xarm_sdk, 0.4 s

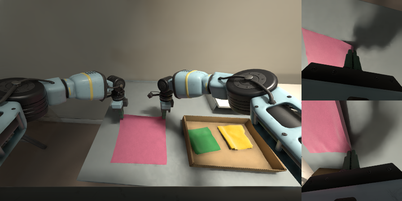R 540 -78 53, -24 1 -97, 97 -1 -24, 2. L 544 173 54, -23 0 -97, 97 -2 -23, 2. Base. Head 0 46. Camera 162 0 577, 70 0 -72, 0 -100 0
right.set_servo_cartesian([539.8, -78.2, 53.2, -166.4, -0.3, 89.1])
right.set_gripper_position(14)
left.set_servo_cartesian([543.9, 172.6, 54.4, -166.4, 0.5, 89.0])
left.set_gripper_position(14)
base.move(0.0, 0.0, 0.0)
head.move(-0.1, 45.7)

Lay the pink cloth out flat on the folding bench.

right.set_servo_cartesian([556.9, -77.1, 35.7, -168.0, 0.0, 89.0])
right.set_gripper_position(0)
left.set_servo_cartesian([561.7, 172.7, 35.3, -168.0, 0.4, 89.2])
left.set_gripper_position(2)
base.move(0.0, -0.1, 0.0)
